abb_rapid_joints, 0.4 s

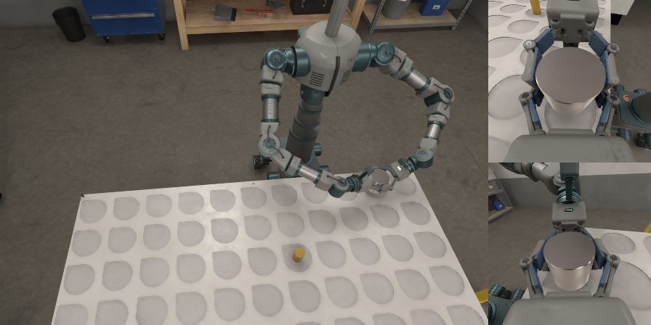R joints 62 16 -80 73 -35 43 -93, 487 162 101, -17 97 -17, 98 18 -1, 77. L joints 48 57 -65 98 129 -41 102, 489 148 64, 16 -89 -43, -98 -18 0, 77. Torso joints 305. Base. Camera 1067 -527 1167, -57 10 -82, 16 99 1
T_ROB_R: MoveAbsJ [61.9,15.8,-79.9,72.6,-34.6,43.2,-92.6], vmax, fine, tool0;
T_ROB_R: g_MoveTo 76.8;
T_ROB_L: MoveAbsJ [48.3,57.4,-65.4,98.2,128.9,-41.4,101.5], vmax, fine, tool0;
T_ROB_L: g_MoveTo 77.1;
Set_torso [304.8];
Set_base [0.0,0.0,0.0];

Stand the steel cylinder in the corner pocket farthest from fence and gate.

T_ROB_R: MoveAbsJ [65.4,20.1,-79.0,74.8,-32.3,46.2,-91.1], vmax, fine, tool0;
T_ROB_R: g_MoveTo 60.0;
T_ROB_L: MoveAbsJ [55.2,54.1,-68.3,99.2,125.9,-39.8,109.5], vmax, fine, tool0;
T_ROB_L: g_MoveTo 60.0;
Set_base [-0.1,-0.1,0.0];
